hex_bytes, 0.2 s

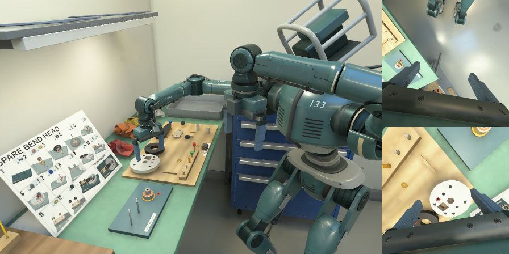R -191 563 954, -1 100 -1, -71 -1 -70, 110. L 126 335 632, 0 100 0, 53 0 -85, 110. Base. Camera 662, -2 43 90, 100 4 0

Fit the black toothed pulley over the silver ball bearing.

65968D83A8147FE856006800800800800800800000800800800
